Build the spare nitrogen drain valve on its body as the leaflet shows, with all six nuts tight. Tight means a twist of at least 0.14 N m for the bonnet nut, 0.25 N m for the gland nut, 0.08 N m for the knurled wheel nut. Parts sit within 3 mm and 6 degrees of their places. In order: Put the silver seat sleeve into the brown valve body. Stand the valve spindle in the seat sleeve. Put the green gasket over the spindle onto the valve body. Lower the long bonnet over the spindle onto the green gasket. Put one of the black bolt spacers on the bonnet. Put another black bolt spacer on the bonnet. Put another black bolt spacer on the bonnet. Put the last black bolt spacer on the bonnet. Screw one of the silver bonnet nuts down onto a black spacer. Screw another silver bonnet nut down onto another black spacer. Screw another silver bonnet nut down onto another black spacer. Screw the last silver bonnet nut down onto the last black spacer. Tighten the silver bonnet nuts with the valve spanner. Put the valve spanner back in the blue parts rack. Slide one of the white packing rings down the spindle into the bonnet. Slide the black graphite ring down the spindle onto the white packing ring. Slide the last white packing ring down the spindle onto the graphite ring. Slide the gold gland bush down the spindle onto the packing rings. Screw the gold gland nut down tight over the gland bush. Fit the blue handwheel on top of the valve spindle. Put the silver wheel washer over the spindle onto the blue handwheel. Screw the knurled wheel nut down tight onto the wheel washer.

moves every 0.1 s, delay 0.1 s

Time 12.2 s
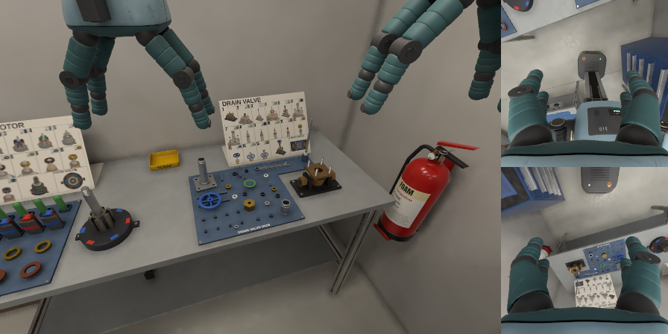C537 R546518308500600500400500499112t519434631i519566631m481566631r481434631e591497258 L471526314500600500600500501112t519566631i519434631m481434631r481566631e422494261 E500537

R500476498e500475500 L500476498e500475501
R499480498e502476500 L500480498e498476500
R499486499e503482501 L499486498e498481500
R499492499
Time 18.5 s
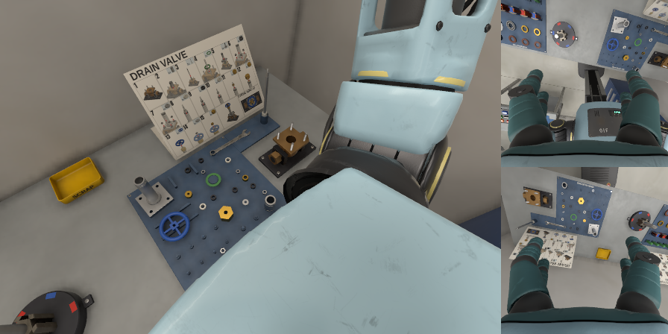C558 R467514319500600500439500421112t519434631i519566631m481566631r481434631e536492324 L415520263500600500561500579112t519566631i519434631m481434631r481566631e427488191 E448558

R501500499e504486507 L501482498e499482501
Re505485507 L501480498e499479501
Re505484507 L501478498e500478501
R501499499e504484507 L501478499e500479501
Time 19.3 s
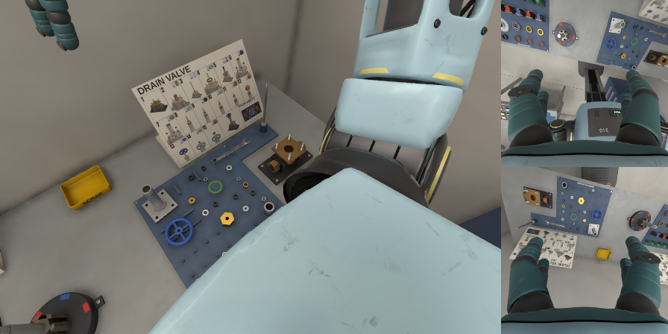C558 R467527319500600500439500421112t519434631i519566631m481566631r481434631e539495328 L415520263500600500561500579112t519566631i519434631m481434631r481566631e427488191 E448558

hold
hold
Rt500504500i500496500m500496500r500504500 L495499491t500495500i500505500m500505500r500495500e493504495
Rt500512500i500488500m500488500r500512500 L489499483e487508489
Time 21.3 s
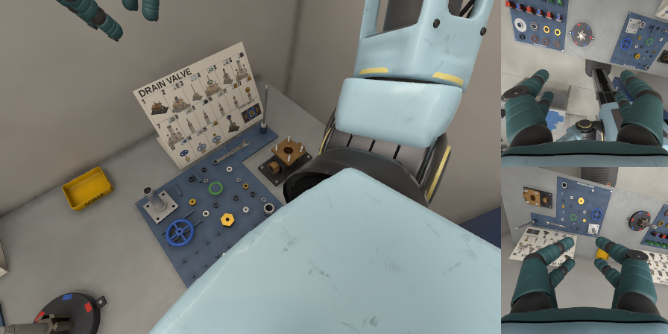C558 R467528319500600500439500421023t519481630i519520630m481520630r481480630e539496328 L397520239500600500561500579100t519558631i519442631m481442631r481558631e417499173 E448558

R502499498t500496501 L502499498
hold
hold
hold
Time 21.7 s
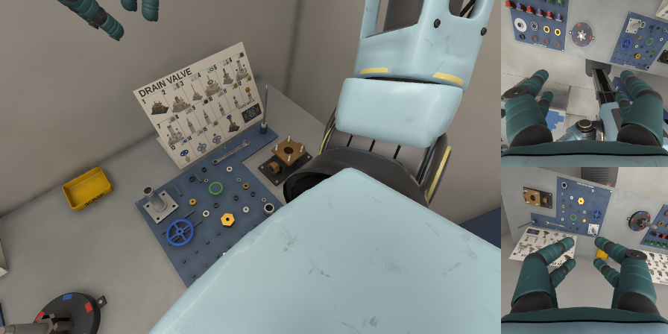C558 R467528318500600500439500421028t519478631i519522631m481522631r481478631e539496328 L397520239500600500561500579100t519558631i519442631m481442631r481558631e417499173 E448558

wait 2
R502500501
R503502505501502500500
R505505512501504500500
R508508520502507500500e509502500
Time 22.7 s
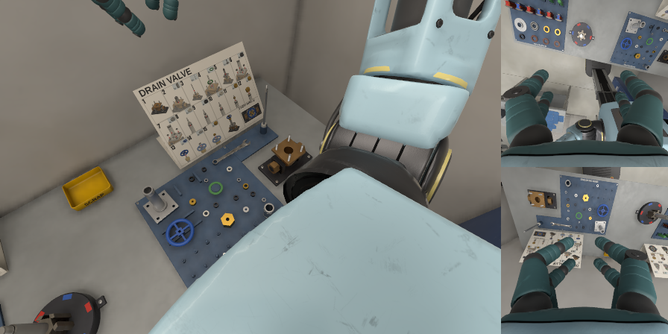C558 R471533330500600502429502429028t519478631i519522631m481522631r481478631e547498329 L397520239500600500561500579100t519558631i519442631m481442631r481558631e417499173 E448558

R532530549502515499500e526509501
R538536549501515498500e528512502
R544543548500515498500e530516502
R548551544498514497500e531519502
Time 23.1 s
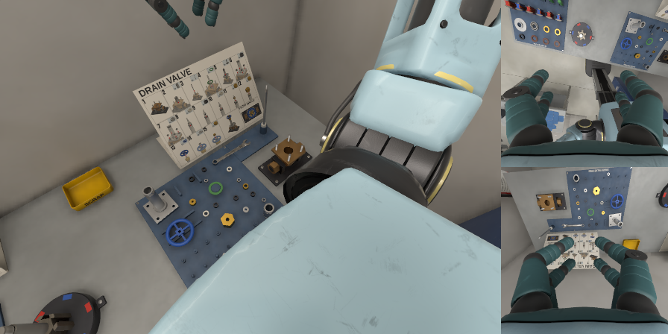C558 R482545348502600503418503443028t519478631i519522631m481522631r481478631e557502330 L397520239500600500561500579100t519558631i519442631m481442631r481558631e417499173 E448558

R551559537497513497500e531523502
R552567529495511497500e530525502
R551573520495510496500e529529503
R549578513496509495500e526530503
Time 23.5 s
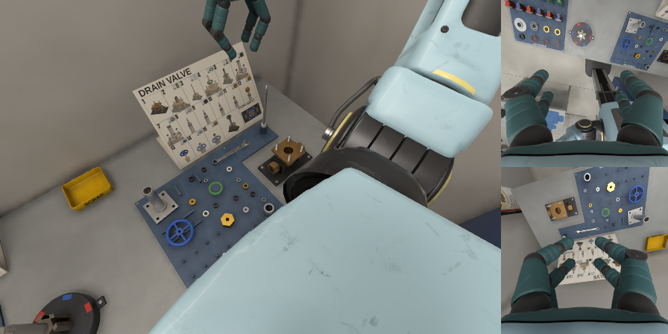C558 R500566361504600497410503456028t519478631i519522631m481522631r481478631e568512330 L397520239500600500561500579100t519558631i519442631m481442631r481558631e417499173 E448558

R546581506498507494500e523533504
R543582500500505493500e521534503
R538581493502502493500e519535503
R531578486503499494500e514536504
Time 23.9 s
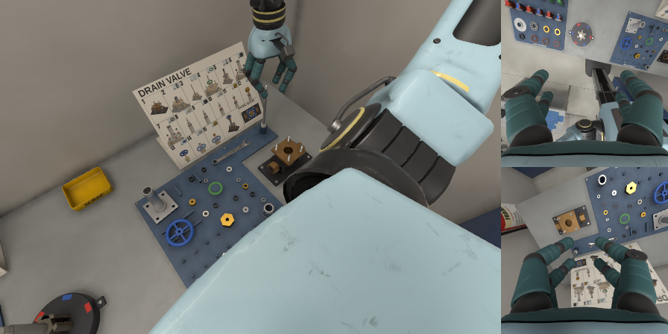C558 R516595363510599493407507464028t519478631i519522631m481522631r481478631e576524331 L397520239500600500561500579100t519558631i519442631m481442631r481558631e416499173 E448558

R523574479504496495500e511535504
R515570472504493496500e508535505
R507564466503490498500e504534506
R499558462502487501500e502530506
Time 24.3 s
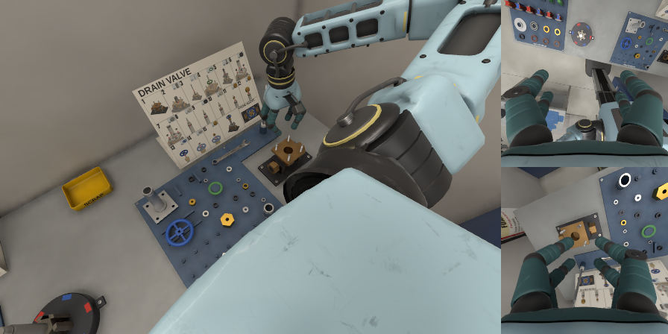C558 R524622357516599497410514459028t519478631i519522631m481522631r481478631e580536333 L397520239500600500561500579100t519558631i519442631m481442631r481558631e416499173 E448558

R494550459501486503500e499527506
R491543457500485504500e496524507
R489535456500485505500e495522507
R489529457499485505500e494519506 Le500500501
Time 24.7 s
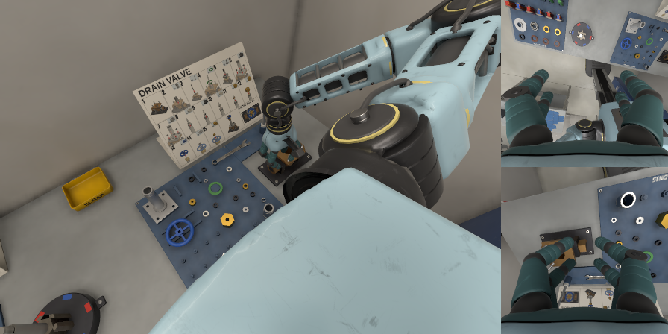C558 R522640343513599501418511444028t519478631i519522631m481522631r481478631e578545335 L397520239500600500561500579100t519558631i519442631m481442631r481558631e416499173 E448558

R489523459499486506500e493515505
R490518462499487506500e493512505
R491514465498488506500e493510504
R493510470498490505500e494508503
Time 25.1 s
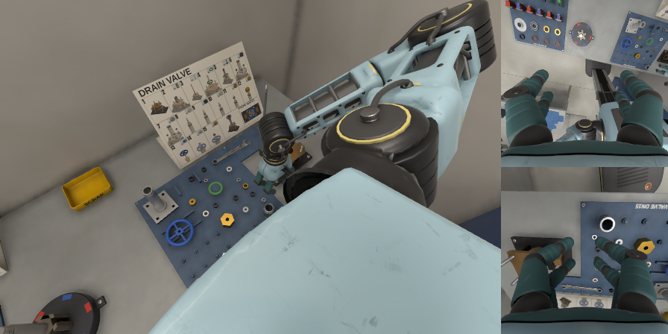C558 R518648329506600502428506431028t519478631i519522631m481522631r481478631e576550338 L397520239500600500561500579100t519558631i519442631m481442631r481558631e417499173 E448558

R494507476498492504500e495506503
R497505481499494503500e496504502
R498503486499496503500e498503501
R499501492
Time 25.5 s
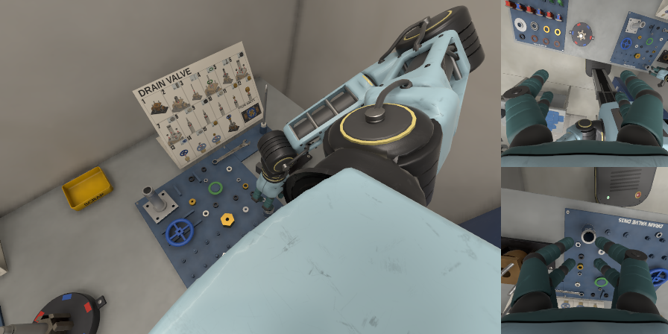C558 R515651321501600500435501424028t519478631i519522631m481522631r481478631e574552339 L397520239500600500561500579100t519558631i519442631m481442631r481558631e416499173 E448558

R500500496500499501500
hold
hold
hold
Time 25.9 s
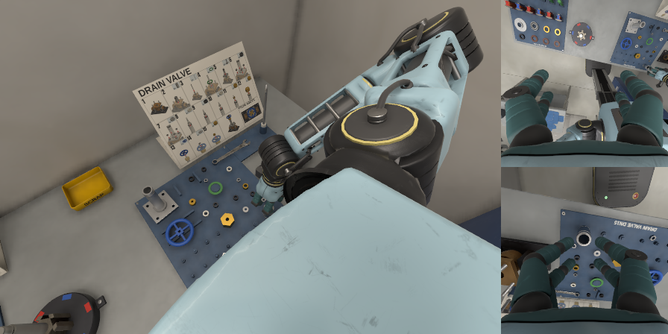C558 R515651319500600500436500423028t519478631i519522631m481522631r481478631e574552339 L397520239500600500561500579100t519558631i519442631m481442631r481558631e416499173 E448558

R497500508
R494501517
R492499523
R493496522
R496490515
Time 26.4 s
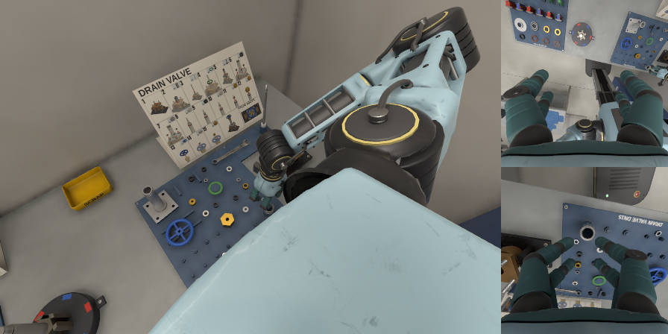C558 R513652325500600500436500423028t519478631i519522631m481522631r481478631e574552339 L397520239500600500561500579100t519558631i519442631m481442631r481558631e416499173 E448558

R499485507500500500500
R503485495
R505490486
R506501480
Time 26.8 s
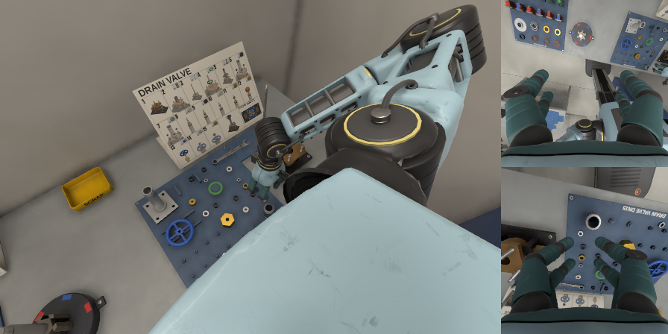C558 R513647327500600500436500423028t519478631i519522631m481522631r481478631e577550337 L397520239500600500561500579100t519558631i519442631m481442631r481558631e417499173 E448558

R506512478
R505522482
R504528487
R502525493
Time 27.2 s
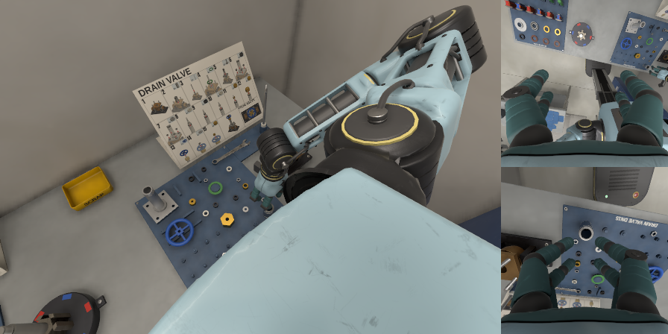C558 R514652321500600500436500423028t519478631i519522631m481522631r481478631e573553340 L397520239500600500561500579100t519558631i519442631m481442631r481558631e416499173 E448558

R502519496
R501511497
R501506498
hold
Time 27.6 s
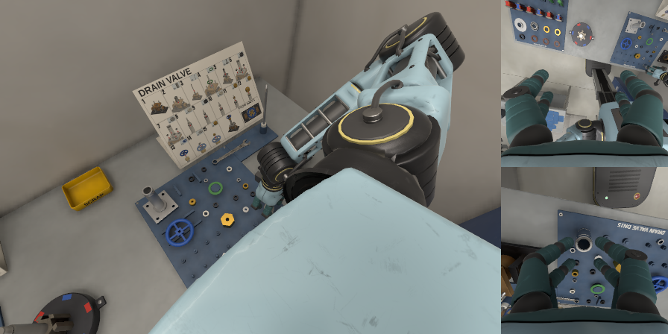C558 R515659319500600500436500423028t519478631i519522631m481522631r481478631e570555341 L397520239500600500561500579100t519558631i519442631m481442631r481558631e417499173 E448558

hold
hold
R501509500
R502517500
R502521500500499500500
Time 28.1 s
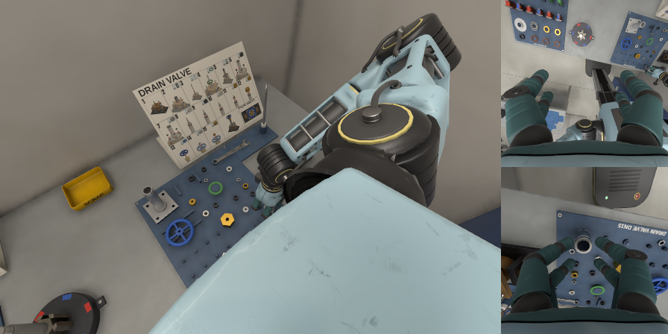C558 R515661320500600500436500423028t519478631i519522631m481522631r481478631e568557342 L397520239500600500561500579100t519558631i519442631m481442631r481558631e416499173 E448558

R501517499
R500510499
R501504499
hold
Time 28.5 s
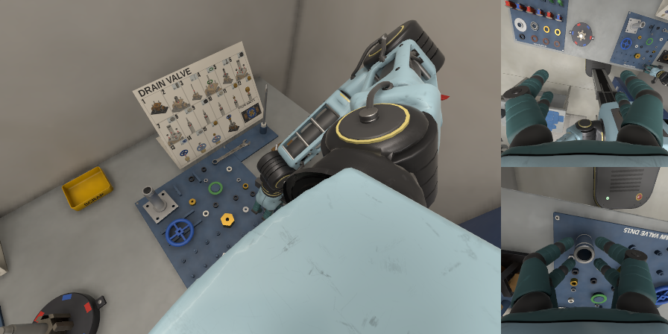C558 R515666319500600500437500423028t519478631i519522631m481522631r481478631e566559343 L397520239500600500561500579100t519558631i519442631m481442631r481558631e417499173 E448558

hold
hold
hold
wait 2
R499500500
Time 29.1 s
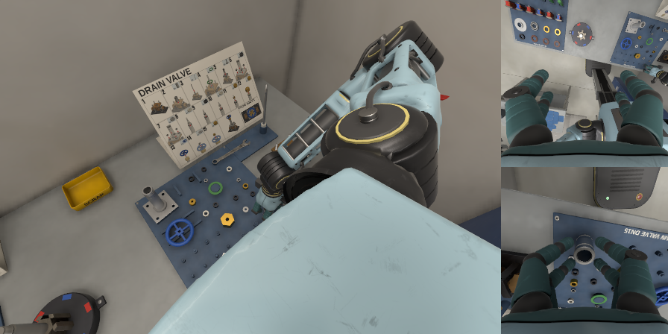C558 R515666320500600500437500423028t519478631i519522631m481522631r481478631e566559343 L397520239500600500561500579100t519558631i519442631m481442631r481558631e417499173 E448558

hold
hold
hold
R501499499t500505500i500494500m500494500r500506500
hold
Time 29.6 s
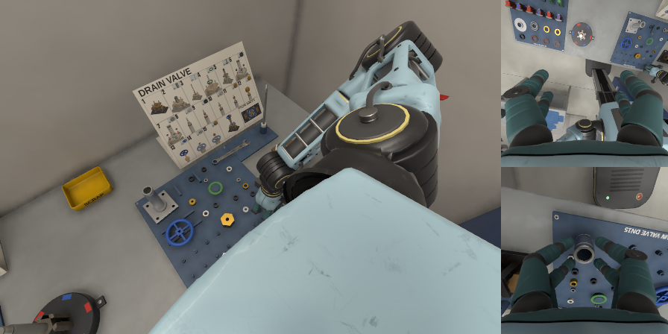C558 R515666320500600500437500423027t519478631i519522631m481522631r481478631e566559343 L397520239500600500561500579100t519558631i519442631m481442631r481558631e417499173 E448558

Rt500505500
Rt500505500i500494500m500494500r500506500
Rt500505500i500494500m500494500r500506500
Rt500505500
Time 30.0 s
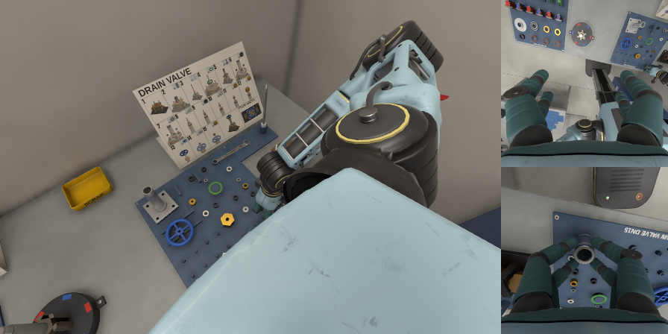C558 R515666320500600500437500423013t519485631i519515631m481515631r481485631e566559343 L397520239500600500561500579100t519558631i519442631m481442631r481558631e417499173 E448558

Rt500505500i500494500m500494500r500506500
Rt500501500i500497499m500497499r500503499
Rt500505498i500491496m500491496r500509496
Rt500508496i500486493m500485493r500515493
Rt500510495i500484492m500484492r500517492
Rr500515493
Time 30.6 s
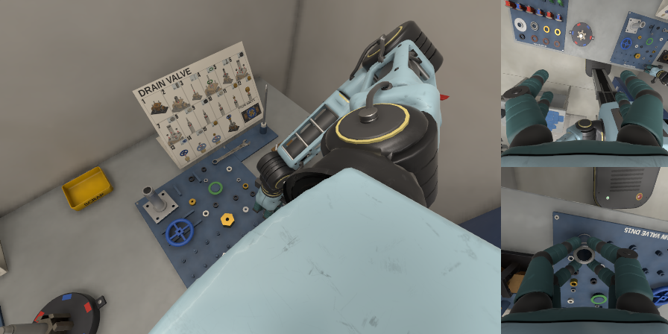C558 R515666320500600500437500423005t519489630i519510630m481510630r481489631e566559343 L397520239500600500561500579100t519558631i519442631m481442631r481558631e417499173 E448558

Rt499507497i500488495m500489495r500512494
Rt499506498m500489495
hold
hold
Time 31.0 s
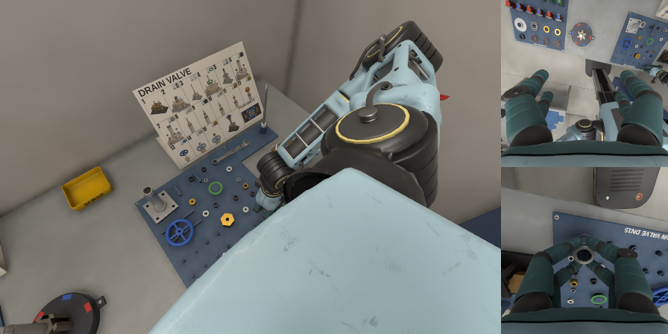C558 R515666320500600500437500423004t519490630i519510630m481510630r481489630e566559343 L397520239500600500561500579100t519558631i519442631m481442631r481558631e417499173 E448558

hold
R500490499
R500481499
R501475500
R504473503
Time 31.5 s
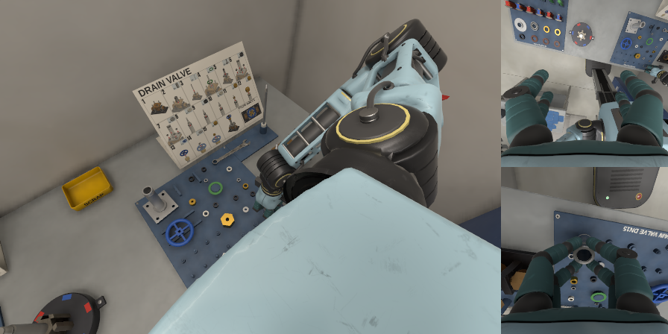C558 R515663320500600500437500423004t519490630i519510630m481510630r481489630e569556342 L397520239500600500561500579100t519558631i519442631m481442631r481558631e417499173 E448558

R507471512500498500500
R511469522500495500500t499507497i500486494m500486494r500515494
R516467533500488500500
R519465542500481500500e533476471
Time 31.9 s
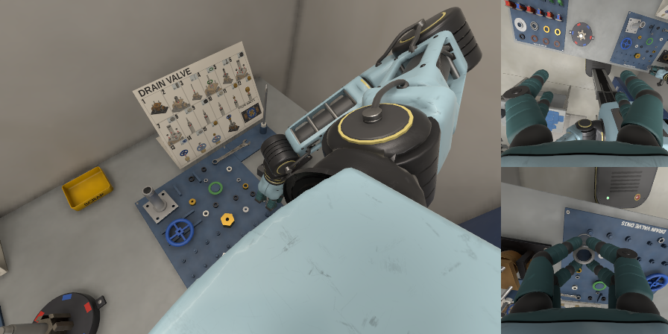C558 R518652325500600500440500420004t519490630i519509630m481510630r481489630e578549336 L397520239500600500561500579100t519558631i519442631m481442631r481558631e417499173 E448558

R522463550500475500500r500515493e530479469
R523464555500471500500e524486472
R523467557500471500500
R522473558501473500500
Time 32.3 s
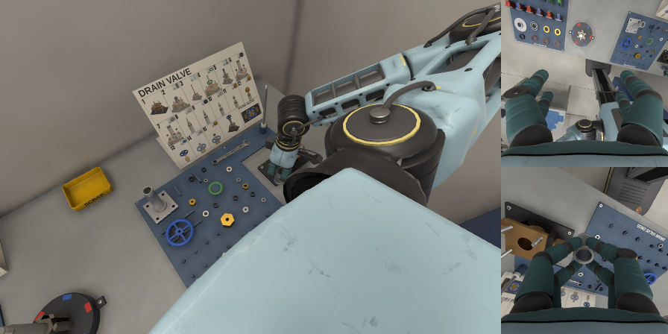C558 R525640343500600499466499406004t519490630i519509630m481509630r481490631e588543325 L397520239500600500561500579100t519558631i519442631m481442631r481558631e416499173 E448558

R518482555501479500500
R515491551501485499500
R511502542501492499500
R509511533
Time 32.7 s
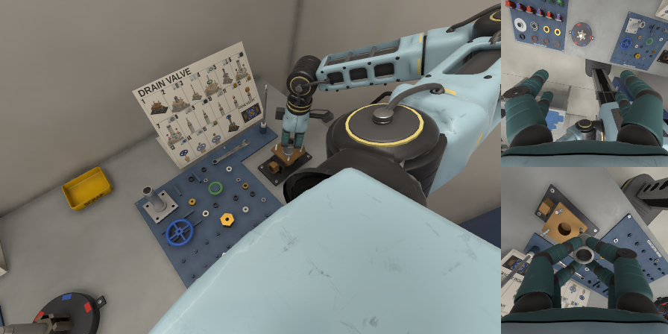C558 R531634363500600499490499400004t519490630i519509630m481509630r481490631e587543326 L396520239500600500561500579100t519558631i519442631m481442631r481558631e416499173 E448558

R506519520501499500500
R504522510
R502520503
R501516500
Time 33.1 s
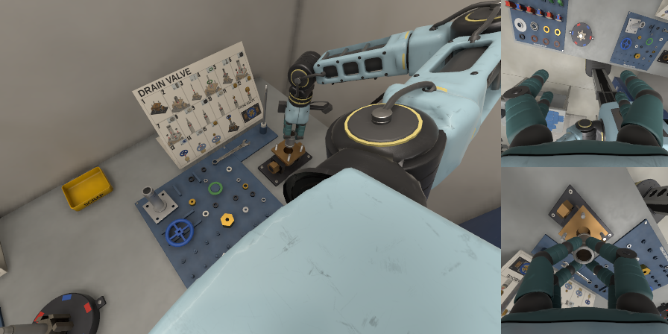C558 R533641370500600499492499400004t519490630i519509630m481509630r481490631e583545330 L397520239500600500561500579100t519558631i519442631m481442631r481558631e416499173 E448558

R500510499
R500505498
hold
hold
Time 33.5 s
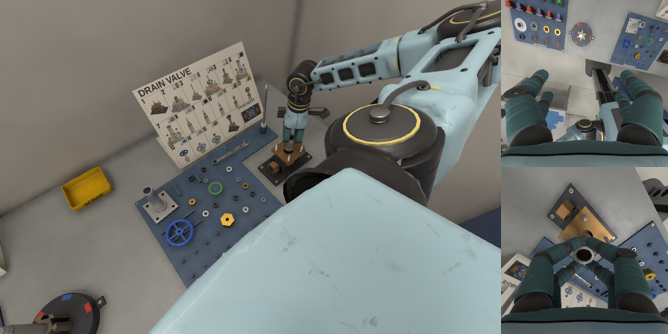C558 R533645371500600499492499400004t519490630i519509630m481509630r481490631e582545332 L397520239500600500561500579100t519558631i519442631m481442631r481558631e416499173 E448558

R500499498
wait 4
R500498498
hold
hold
R500498498
hold
hold
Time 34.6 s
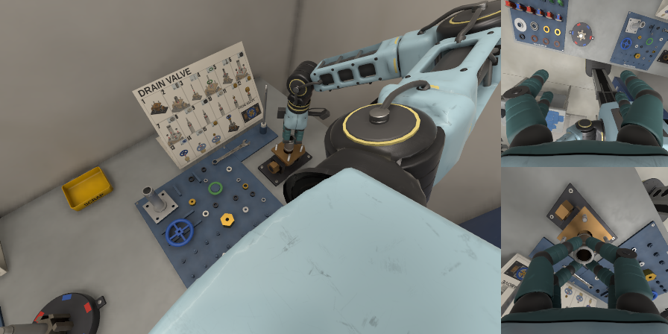C558 R533645370500600499492499400004t519490630i519509630m481509630r481490631e582545332 L397520239500600500561500579100t519558631i519442631m481442631r481558631e416499173 E448558

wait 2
R501499498
R501501497501500500500
R501503496502500500500
R501504497
R501505498
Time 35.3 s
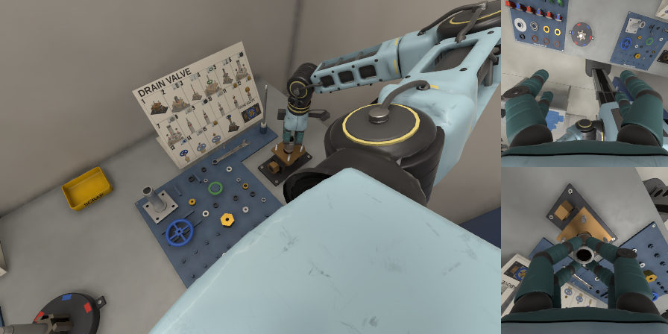C558 R533646370500600501492501400004t519490630i519509630m481509630r481490631e582545332 L397520239500600500561500579100t519558631i519442631m481442631r481558631e416499173 E448558

R501505499
R500506499
R500505498
R500506498
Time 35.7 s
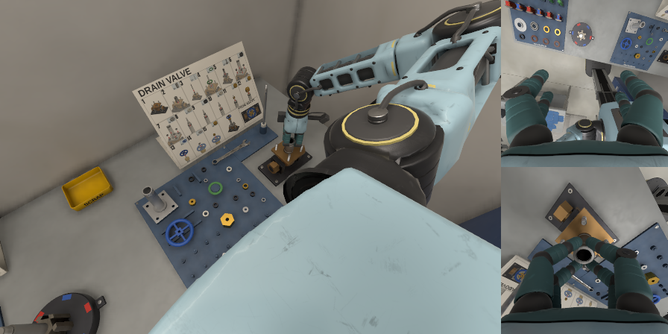C558 R533649370500600501492501400004t519490630i519509630m481509630r481490631e581546333 L397520239500600500561500579100t519558631i519442631m481442631r481558631e416499173 E448558

R501505498
R500505499
R500505499
R500505498
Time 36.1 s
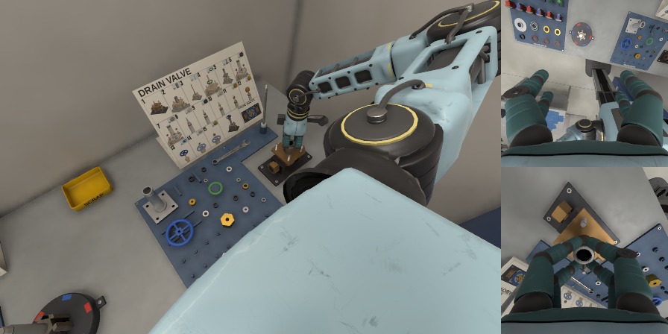C558 R534651370500600501492501400004t519490630i519509630m481509630r481490631e580547334 L397520239500600500561500579100t519558631i519442631m481442631r481558631e416499173 E448558

R500506498
R500506498
R501506499
R501505499
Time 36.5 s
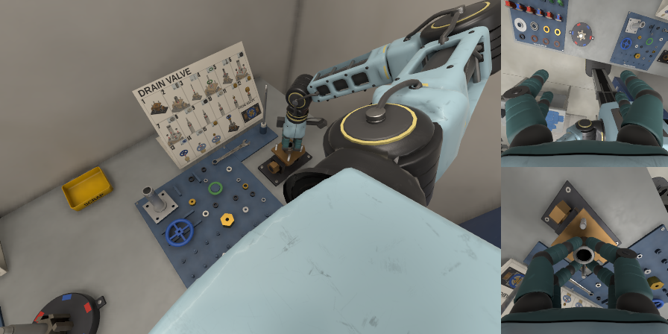C558 R533654370500600501492501400004t519490630i519509630m481509630r481490631e579548335 L397520239500600500561500579100t519558631i519442631m481442631r481558631e416499173 E448558

R500505498
R500505498
R500505498
R501505499
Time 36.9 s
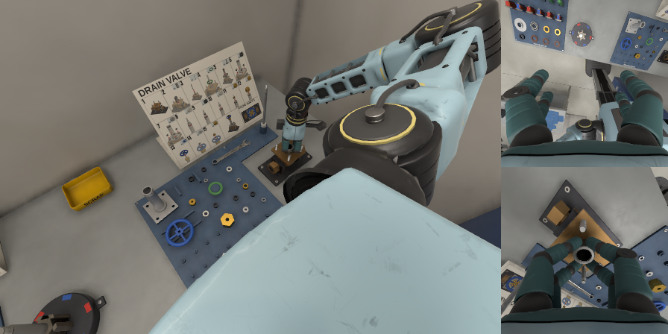C558 R534656370500600501492501400004t519490630i519509630m481509630r481490631e578548336 L397520239500600500561500579100t519558631i519442631m481442631r481558631e416499173 E448558

R501503499
hold
R500499498
R500499498
hold
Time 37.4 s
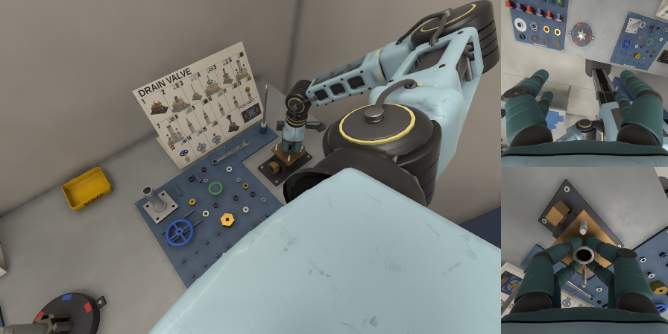C558 R534657370500600501492501400004t519490630i519509630m481509630r481490631e578549336 L397520239500600500561500579100t519558631i519442631m481442631r481558631e416499173 E448558

Rr500514493
Rt499505497i500491495m500491495r500511495
R500496498t499498500i500500499m500500499r500501499
R500489499t499493501i500507500m500508500r500494500
R500479500t499492501i500509501m500509501r500492500
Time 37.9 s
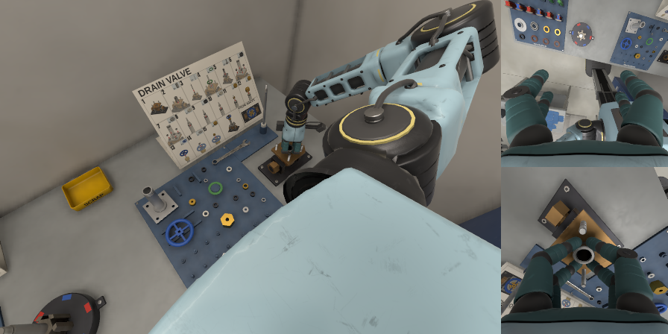C558 R533656370500600501492501400008t519487630i519511630m481511630r481488631e578548336 L397520239500600500561500579100t519558631i519442631m481442631r481558631e416499173 E448558

R499467506500497500500t499493501i500509501m500509501r500492500
R498457513500493500500e513494489
R495447523500486500500t500499500i500502500m500502500r500498500
R492440531500479500500
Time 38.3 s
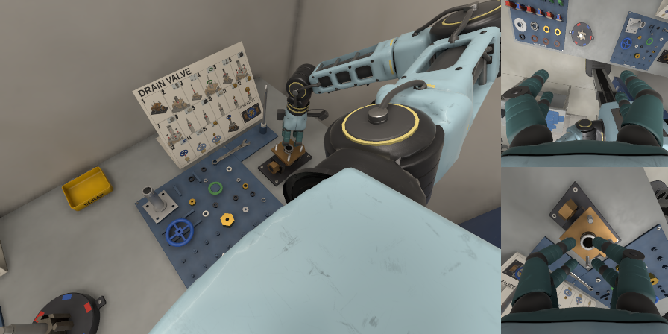C558 R533642374500600501499501400023t518481631i519519631m481519631r481480631e582546332 L397520239500600500561500579100t519558631i519442631m481442631r481558631e416499173 E448558

R489437537499473500500t500501500i500499500m500499500r500501500
R486437540499469499500
R482443541499469500500
R479450542500470500500
